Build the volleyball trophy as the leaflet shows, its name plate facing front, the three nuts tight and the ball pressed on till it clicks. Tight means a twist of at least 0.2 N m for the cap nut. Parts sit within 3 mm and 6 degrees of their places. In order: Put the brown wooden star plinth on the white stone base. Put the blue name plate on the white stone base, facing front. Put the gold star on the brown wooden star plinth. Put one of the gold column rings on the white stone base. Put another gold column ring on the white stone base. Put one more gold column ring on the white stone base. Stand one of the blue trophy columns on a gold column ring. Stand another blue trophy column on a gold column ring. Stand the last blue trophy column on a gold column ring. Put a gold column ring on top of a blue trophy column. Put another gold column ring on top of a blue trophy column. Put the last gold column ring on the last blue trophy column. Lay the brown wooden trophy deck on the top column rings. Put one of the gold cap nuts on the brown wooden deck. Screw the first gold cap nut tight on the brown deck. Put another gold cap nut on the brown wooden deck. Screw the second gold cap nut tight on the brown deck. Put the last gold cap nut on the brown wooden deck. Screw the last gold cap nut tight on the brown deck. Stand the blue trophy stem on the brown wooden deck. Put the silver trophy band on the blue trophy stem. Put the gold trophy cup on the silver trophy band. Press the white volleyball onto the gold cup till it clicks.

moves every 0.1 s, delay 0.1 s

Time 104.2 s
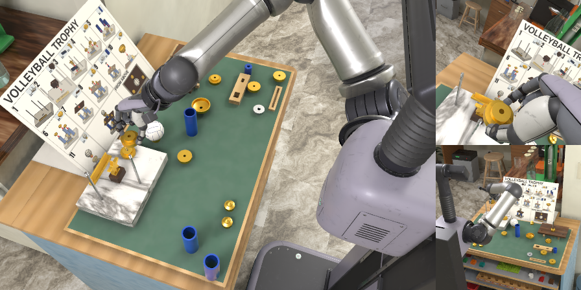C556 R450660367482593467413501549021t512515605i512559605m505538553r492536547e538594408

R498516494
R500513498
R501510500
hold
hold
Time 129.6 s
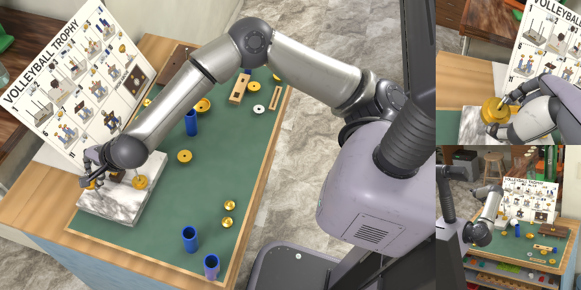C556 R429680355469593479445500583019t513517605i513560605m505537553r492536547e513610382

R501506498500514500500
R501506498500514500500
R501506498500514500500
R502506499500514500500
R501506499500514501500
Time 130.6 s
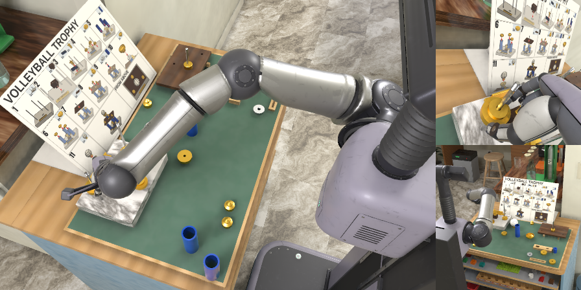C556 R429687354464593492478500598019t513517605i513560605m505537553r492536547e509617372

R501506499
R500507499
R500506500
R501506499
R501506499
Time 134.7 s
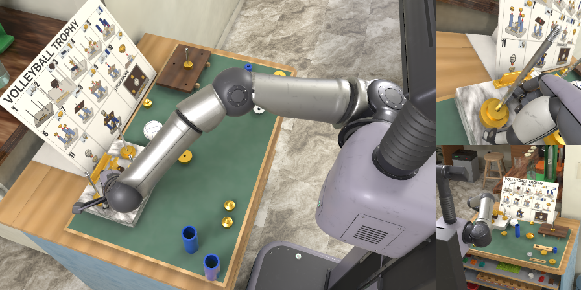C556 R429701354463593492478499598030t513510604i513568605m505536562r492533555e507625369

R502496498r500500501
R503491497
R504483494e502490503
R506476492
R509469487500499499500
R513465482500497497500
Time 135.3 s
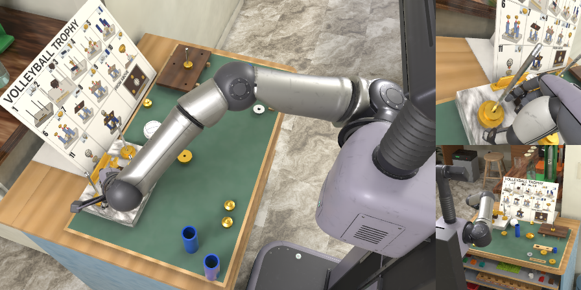C556 R431694352464593492478500597030t513510604i513568605m505536562r492533556e508620370

R518461476501494495500
R521460472502491494500
R524464471502487493500e510473501
R525470474503484493500
R524481482502482494500
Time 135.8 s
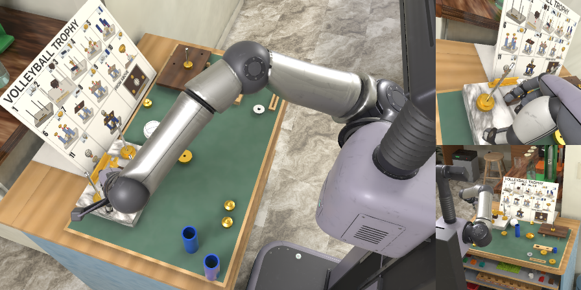C556 R440678340473596490464500593030t513510604i513568605m505536562r492533556e513608370

R521492489502480496500
R519499494502479496500
R518502495502479497500e507491518
R518503495502479497500
R519502494502479497500
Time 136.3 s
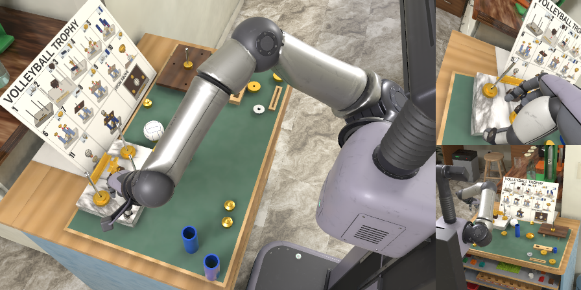C556 R449677337482597486437500578030t513510604i513568605m505536562r492533556e516602376

R519502494502479497500
R519502494503479497500
R519503494503479498500
R518502494503479498500e506495514
R518502494503479498500
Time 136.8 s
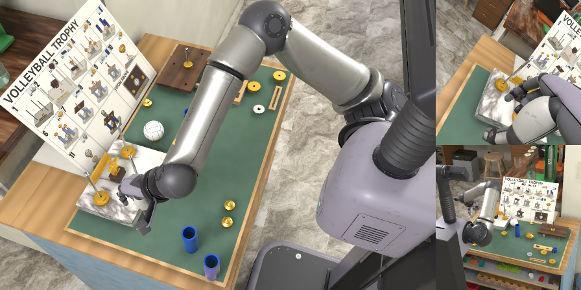C556 R457678334490599486415499553030t513510604i513568605m505536562r492533556e520598382

R518501494503479498500
R519502494503479498500
R520502494503479499500
R520502494503479499500
R519502494503479499500e506499511
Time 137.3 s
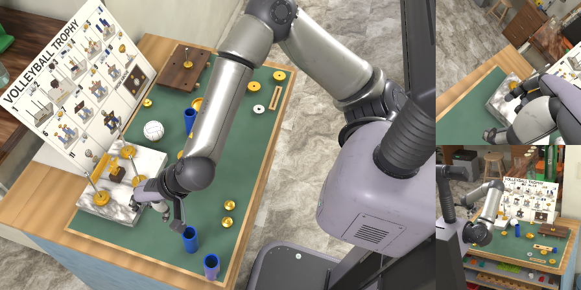C556 R465679332496599488404500527030t513510604i513568605m505536562r492533556e522597386

R519502493503479499500
R519502493504479500500
R519502493504479500500
R519502493504480500500
R519502493503480500500
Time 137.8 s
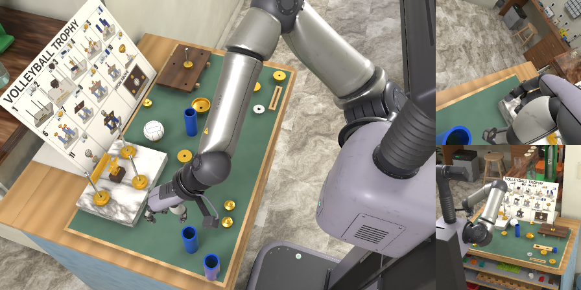C556 R474680329500600494400499492030t513510604i513568605m505536562r492533556e525595390

R519503493503479500500
R518503494503480500500
R516503495503482501500
R514502496502486501500
R511502496502489501500
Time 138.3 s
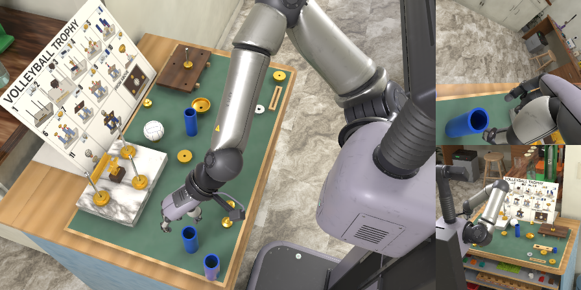C556 R481681327500600498406499465030t513510604i513568605m505536562r492533556e527594393

R508501497501492500500
R505501497501494500500
hold
R502500499
hold
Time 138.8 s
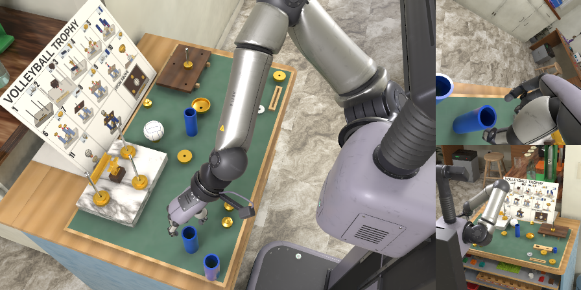C556 R483682326500600500410500457030t513510604i513568605m505536562r492533556e528594393

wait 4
R499500500
hold
hold
R500500499
hold
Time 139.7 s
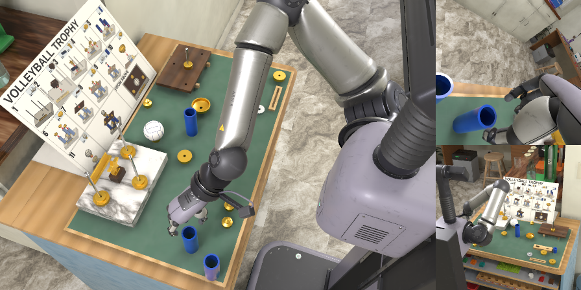C556 R483682326500600500410500457030t513510604i513568605m505536562r492533556e528594393

hold
Ri500501500m500500501
Rt500496501i501507501m499501510
Rt500488501i504514501m498512530
Rt500483499i505515500m499532539
Rt500485498i505513498m500549531
Ri504507498m501537515
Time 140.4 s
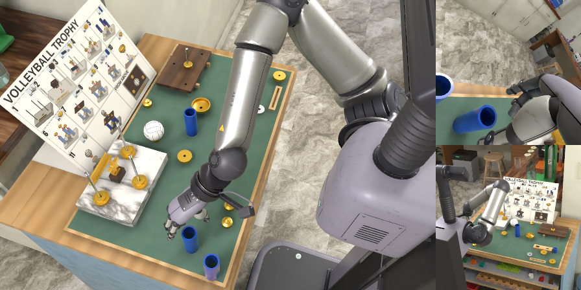C556 R483682326500600500410500457060t513496605i517584606m504555598r492533556e527594393

Rt500495499m501524502
Rm501511499
hold
R500501499t500508501i500492501m500491500
R500502499t500511501i500488501m500488500
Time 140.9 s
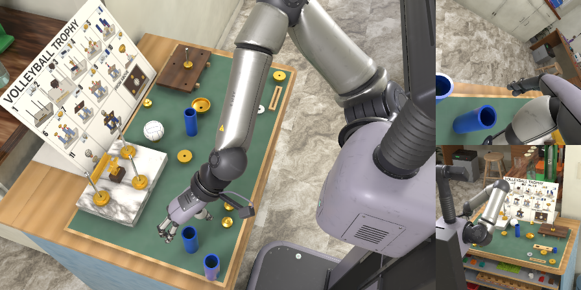C556 R483682326500600500410500457081t513490603i520588605m505589605r492533556e527594393

R500505499t500515501i500489500m500488500
R500508499t500511500m500495500
R500512499t500505500i500495499m500495500
R501516500t500503500m500496500
R500517500t500506500i500499500r500500499
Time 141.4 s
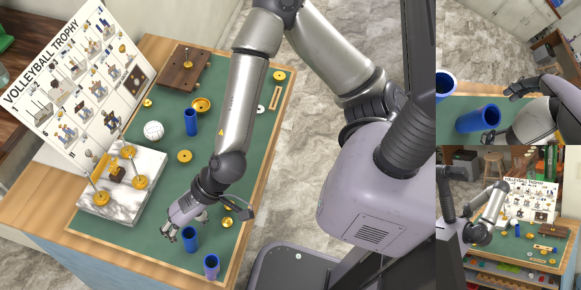C556 R483686326500600500410500457055t513506604i520572605m505574605r492533556e525597393

R500515499t500501500i500499500m500498500r500501500
R500511499
R500508499
hold
R500502500r500499500
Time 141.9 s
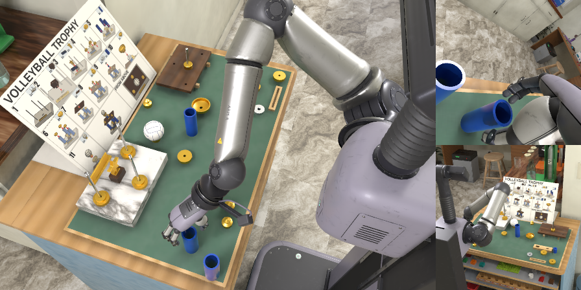C556 R483691326500600500410500457052t513507605i520572605m505572605r492534556e522601393

hold
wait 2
Rt500505500i500495500m500495500
hold
Ri500495500m500495500
Rt500504500i500495500m500495500
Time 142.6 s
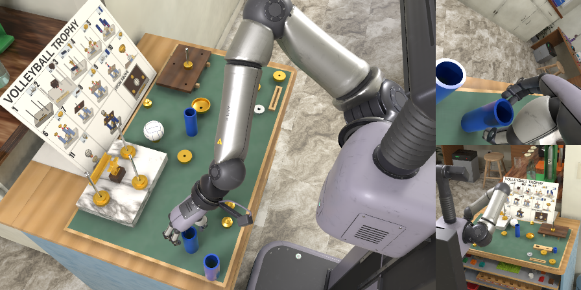C556 R483691326500600500410500457043t513511605i520567605m505567605r492533556e522601393

Rt500504500i500495500m500495500
Rt500504500i500495500m500495500
Rt500504500i500494500m500495500
Rt500504500i500495500m500495500
Rt500504500i500494500m500495500
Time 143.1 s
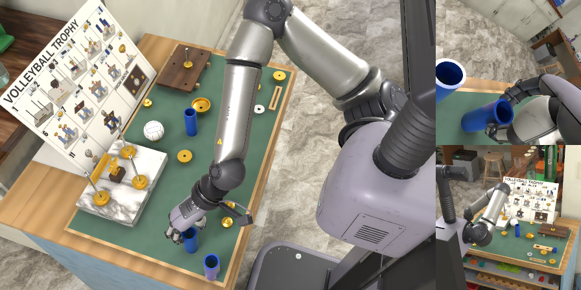C556 R483691326500600500410500457031t513516605i520559606m505559605r492533556e522601393

Rt499500500i500499500m500495500
Rt500502500i500498500m500499500
Rt500508499i500496499m500498499r500501499
Rt501514497i499494498m500496498r500500497
Rt501516496i499492498m500494497
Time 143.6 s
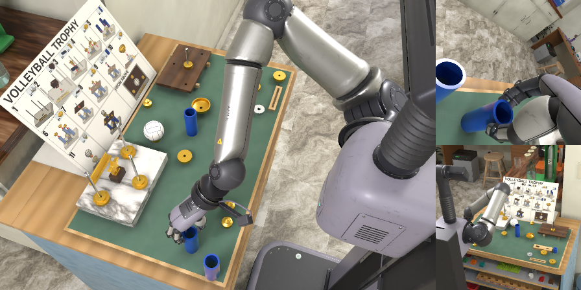C556 R483691326500600500410500457028t513517605i520558606m505557605r492534555e522601393

Rr500500498
Rt501515497i499490498m500492498r500500498
Rr500500498
Rr500500498
hold
Ri499492498m500494498r500500498
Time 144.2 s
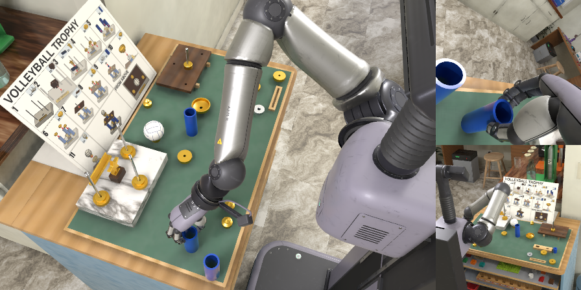C556 R483691326500600500410500457027t513517605i520557606m505556605r492534551e522601393

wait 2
R501496499r500501498
R500491499
R500483500
R499476500
R496469502t502516496r500501499
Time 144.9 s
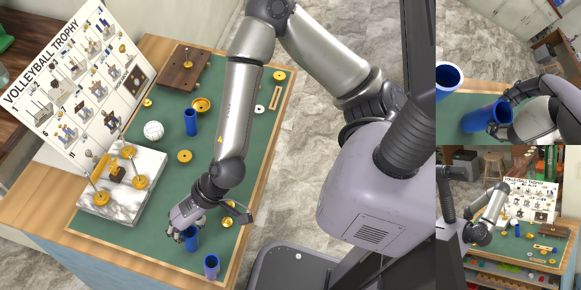C556 R483688326500600500410500457027t513517605i520557606m505556605r492535548e525598393

R490464505500501500500
R480463509500502500500e519480502
R471463514500502500500
R465464517500503500500
R463464519500503500500
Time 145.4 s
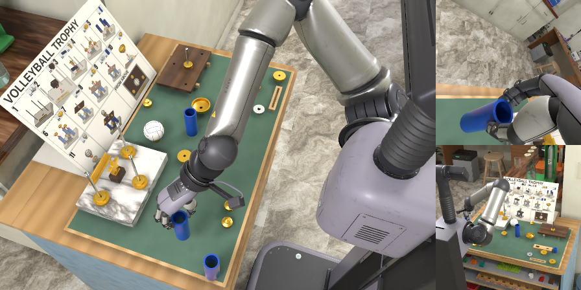C556 R476673330500600500409500459027t513517604i520557606m505556606r492536547e532590394

R463466519500503500500e501507513
R463467520500503500500
R462468520500503500500
R461468519500503501500
R461467517500503501500
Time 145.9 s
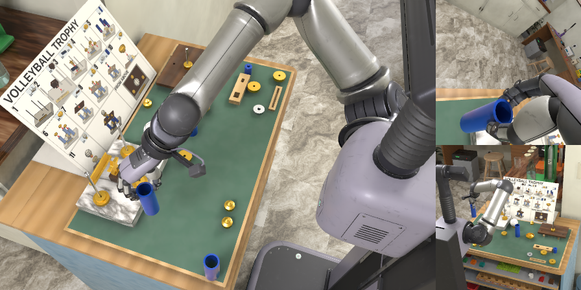C556 R461660338500600499407500463027t513518604i520557606m505556605r492536547e532592398

R460468517501504500500e487512496
R458471518501504500500
R456476519500504500500
R457486519500504501500
R461496517500504501500
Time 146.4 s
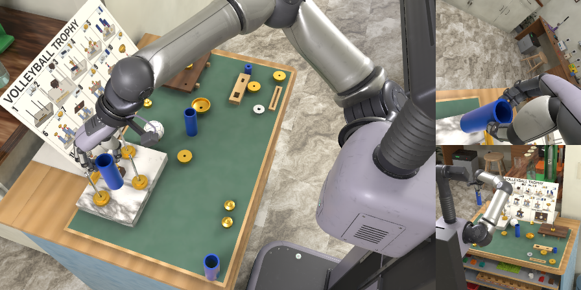C556 R440646348500600500405500468027t513518604i520557606m505556605r492536547e524599395

R467503514
R473505511500503501500
R481504508
R488502505500502500500
R494500502
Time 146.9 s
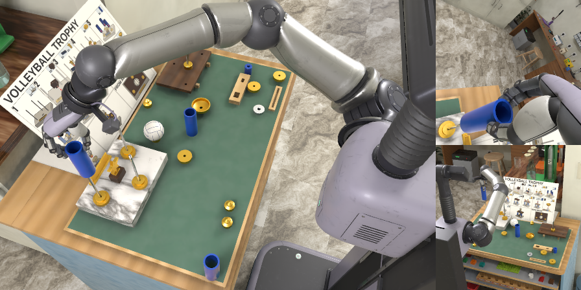C556 R428647353500600499404500472026t513518604i520557606m505556605r492536547e519605390

hold
hold
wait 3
R501498499
hold
hold
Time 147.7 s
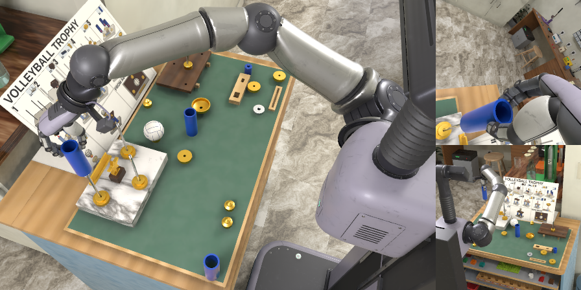C556 R426647354500600499404500473026t513518604i520557606m505556605r492536547e518606389

hold
R501502499
R501506499
R501513499
R501519499e498507506
R502526500
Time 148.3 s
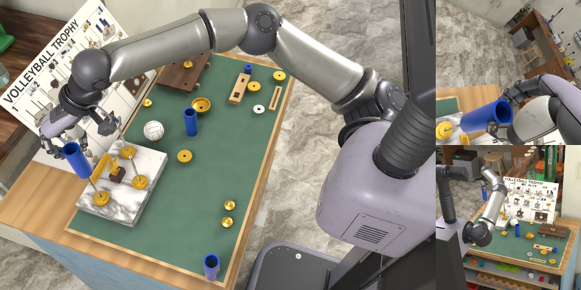C556 R426651354500600499404500473026t513518604i520557606m505556605r492536547e517607390

R502532499
R501537500
R501538499
R501538499
R501535499
